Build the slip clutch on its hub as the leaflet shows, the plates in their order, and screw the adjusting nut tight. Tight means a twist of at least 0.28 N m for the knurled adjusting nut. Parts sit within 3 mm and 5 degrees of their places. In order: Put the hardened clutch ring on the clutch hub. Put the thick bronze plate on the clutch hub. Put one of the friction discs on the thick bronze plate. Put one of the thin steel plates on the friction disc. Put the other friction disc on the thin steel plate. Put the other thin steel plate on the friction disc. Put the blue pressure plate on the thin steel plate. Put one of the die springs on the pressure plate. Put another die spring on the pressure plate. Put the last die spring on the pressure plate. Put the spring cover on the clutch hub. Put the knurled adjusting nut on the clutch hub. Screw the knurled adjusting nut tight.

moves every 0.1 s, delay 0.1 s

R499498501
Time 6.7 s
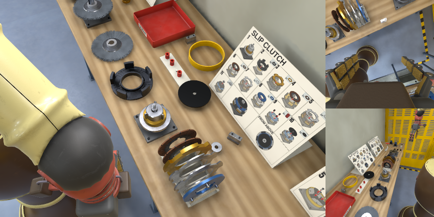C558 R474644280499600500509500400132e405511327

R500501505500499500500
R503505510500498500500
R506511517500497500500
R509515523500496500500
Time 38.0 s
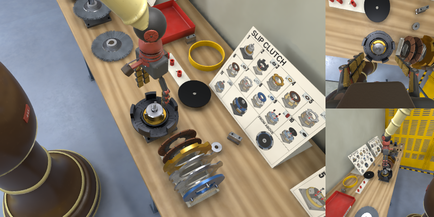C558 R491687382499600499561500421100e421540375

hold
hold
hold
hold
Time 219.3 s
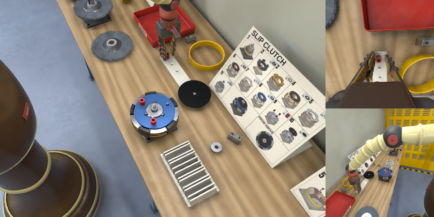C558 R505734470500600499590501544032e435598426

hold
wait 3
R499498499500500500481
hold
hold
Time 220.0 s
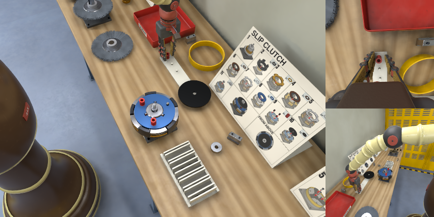C558 R505734470500600499590501544032e435598426

hold
hold
R500497499
hold
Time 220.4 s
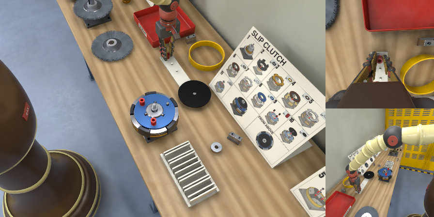C558 R504735470499600499590501544019e435598426

hold
hold
hold
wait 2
R501489500
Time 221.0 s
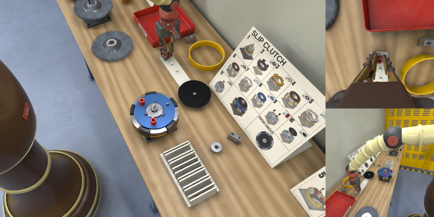C558 R504735470499600499590501544018e435599426

R501481499
R501473498
R500469494
R499464486
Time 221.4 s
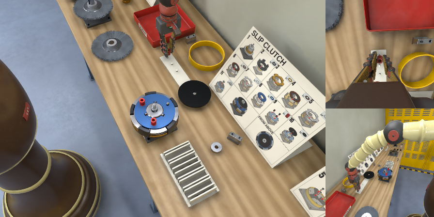C558 R505727470500600499590500544018e435593426

R499461479
R498463472
R498468467
R498475466
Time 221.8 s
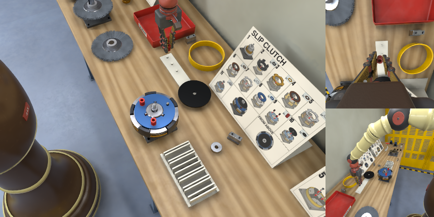C558 R505712460500600499590500544018e433577420

R499482467
R498486465
R498486463
R498487460
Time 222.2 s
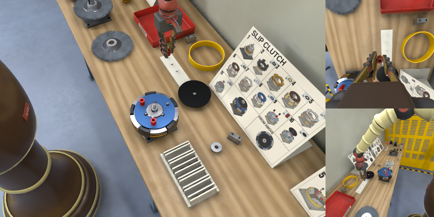C558 R504705444500600499590500544018e433564410

R498488457
R499489456
R499490457
R498493457
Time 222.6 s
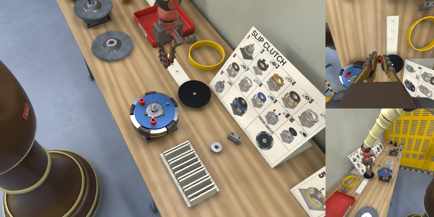C558 R504701428500600500590500544018e433558402

R498494457
R498497457
R499498458
R499502458
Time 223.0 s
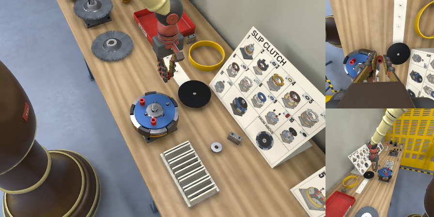C558 R503700410500600499590500544018e433553392

R500505459
R499509465
R498510474
R498509484
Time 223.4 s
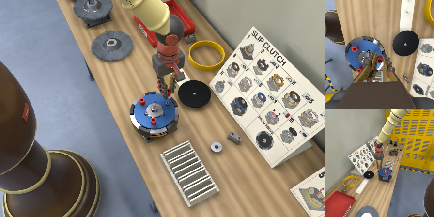C558 R503704393500600499590501544018e435554382

R499508491
R499504495
hold
hold
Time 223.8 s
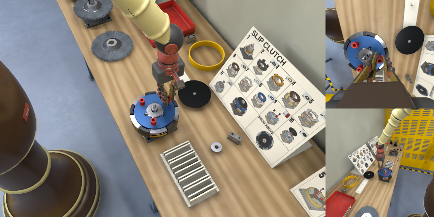C558 R503707391500600499590501544018e436556381

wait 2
R500499499
R500500499
R499501499
R499501499
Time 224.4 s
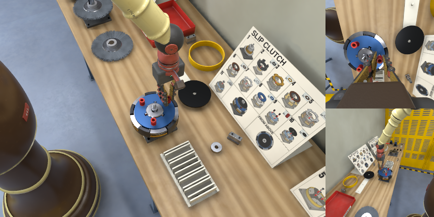C558 R503707391500600499590501544018e436556381

R499501499
R499501498
hold
R500499499
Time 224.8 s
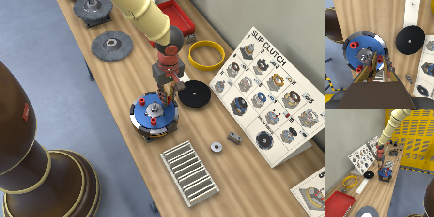C558 R503708391500600499590501544018e437557381

hold
hold
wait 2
R499499499
R499501499
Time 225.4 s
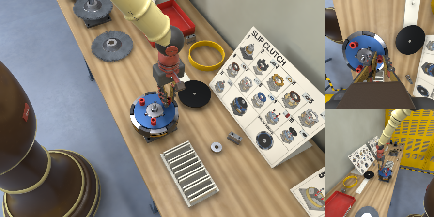C558 R503708391500600499590501544018e437557381

R499501500
R499501500
R499501499
R498502498
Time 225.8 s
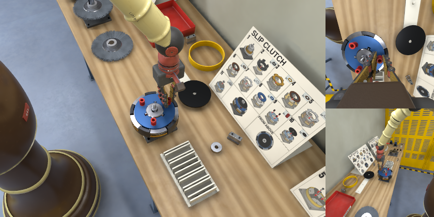C558 R503709391500600499590501544018e437558381

R499502498
R499503498
R499498499
hold
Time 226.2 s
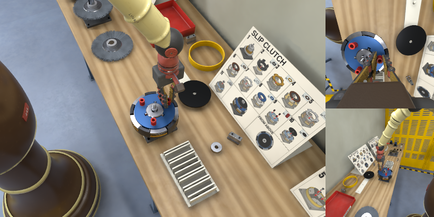C558 R503710391500600499590501544018e438559381

hold
hold
R499498499
hold
R499498499500500500515
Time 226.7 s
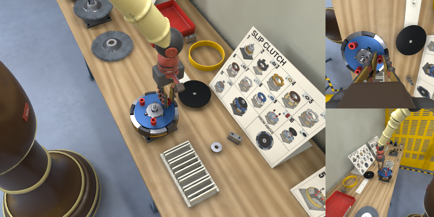C558 R503710391500600499590501544018e437559381

R499498499500500500508
hold
hold
hold
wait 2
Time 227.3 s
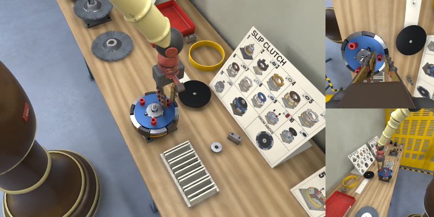C558 R503710391500600499590501544027e437559381

hold
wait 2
R499491498
R499483499500500499500
R500477503501502497500
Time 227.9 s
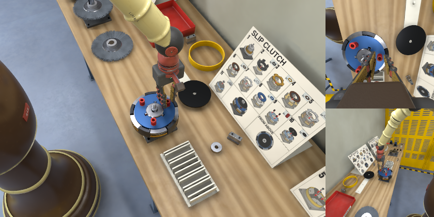C558 R503707391500600499590500544027e436556381

R500477510502505496504
R504478524503508494500
R505483537504509492500
R505492539505506489500
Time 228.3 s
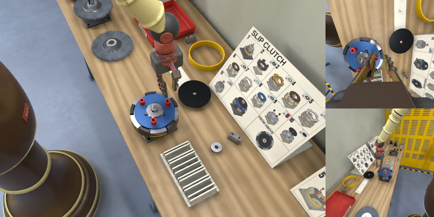C558 R505699398508600502593492536027e432550383

R504499534505503487504
R502503529505501487500
R503504527506500486500
R502506526506499486497
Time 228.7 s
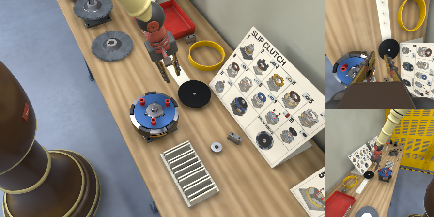C558 R507700415529595509591470530031e428548391

R501506524506500486507
R500506518505501487500
R500507510503501489500
R499507507503502489500e473534497
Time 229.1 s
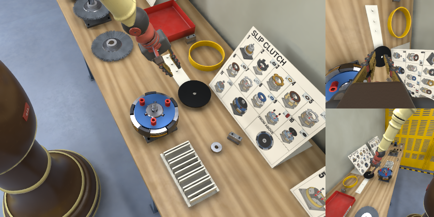C558 R508703423544589513585454527028e423553394

R499511506504503488500e476535499
R497515505504504487500
R499515507505505486500
R501515506505505486500
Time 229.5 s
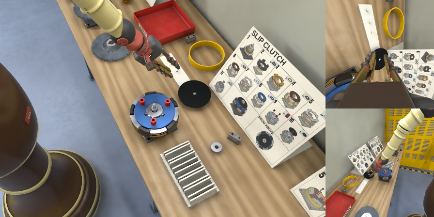C558 R508709427562577515575436519028e413567395

R499517503504505487500
R499514501503506487500e500530511
R499512499501508488500
R498511497500510489500
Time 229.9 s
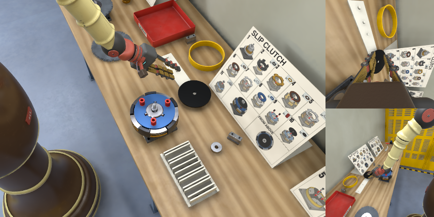C558 R509716428575565513565424511028e413576398

R500506497500511490500
R498509496500511490500
R499507496500511490500
R498508496500511490500
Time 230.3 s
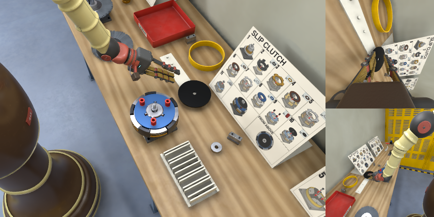C558 R508720427585552498552415501028e413588407

R499507497500511490500
R499509496500511490500
R500508497500511489500
R499509497500511490500
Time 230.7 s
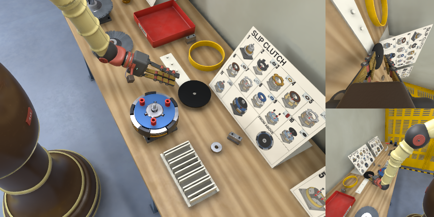C558 R509723426590541486540409494028e413596412

R499510496499511490500
R499511496498510490500
R499510497498509491500
R499507498498507493500
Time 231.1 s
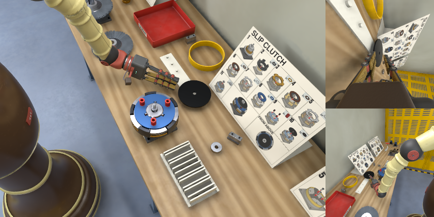C558 R509729425592526470524403491028e413614421

R499504498498505495500
R499502498499503497500
R499500498
hold
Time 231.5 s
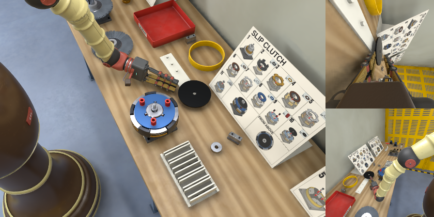C558 R509731424591521464519402492028e412620423

hold
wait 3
R500498500
hold
hold
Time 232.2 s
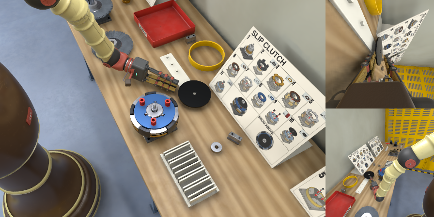C558 R509731425591521464519402492028e413620423

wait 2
R500498499
R500499498
R501500498
R501501498
R501501498
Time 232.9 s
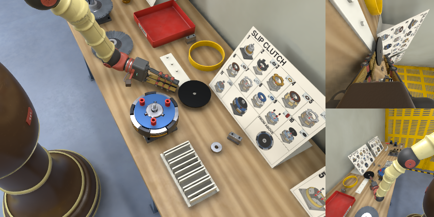C558 R510731424591521464519402492028e413621422

R500501497
R500500497
R500500498
R500499498
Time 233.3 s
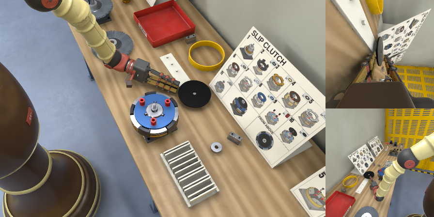C558 R510732424591521464519402492028e413622422

hold
hold
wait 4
R500499499
R501499498
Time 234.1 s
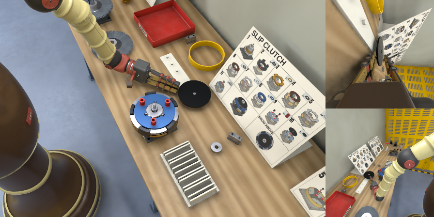C558 R510733424591521464519402492028e413622422

R502498497
R502498497
R503499497
R503499497
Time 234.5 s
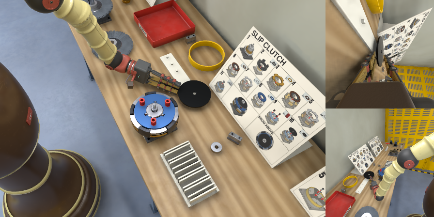C558 R512733423591521464519402492028e414623421

R504498497
R504498497
R505498497
R504498497
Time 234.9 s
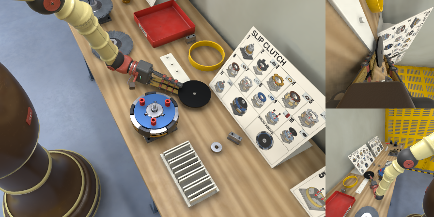C558 R513733422591521464519402492028e415623421

R504498498
R503498498
R503498498
hold
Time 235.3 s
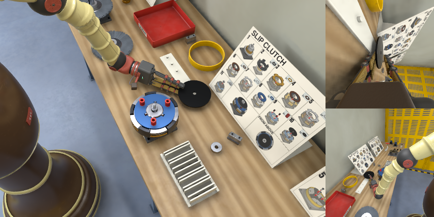C558 R515733422591521465519402492028e416624420

R502498498
hold
hold
hold
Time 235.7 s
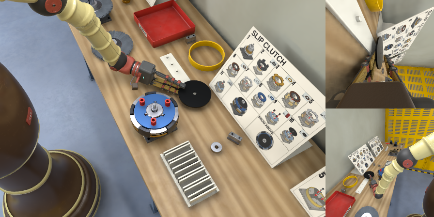C558 R516733421591521465519402492028e416624420

R499497498500500500495
R499496498500500500490
R499496499
R499495499500500499486
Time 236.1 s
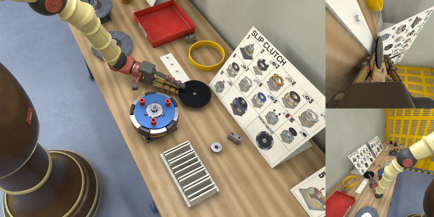C558 R516733421591521465519402492019e416623420

R499495499
R499496499500500500496
R499496499
R499495499500500500491
